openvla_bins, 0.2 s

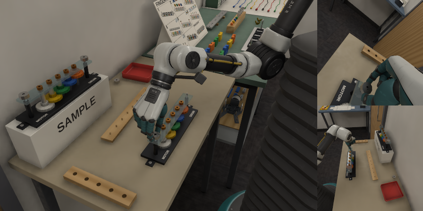R -12 81 764, 0 80 60, -53 51 -68, 11, tips 13 28 125, 16 63 126, 6 45 69, -10 41 62, -22 41 56. Base. Camera 608, 0 -81 -59

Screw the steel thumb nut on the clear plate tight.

128 128 128 128 128 128 45 128 124 129 128 132 129 128 128 128 128 128 128 128 128 128 128 128 128
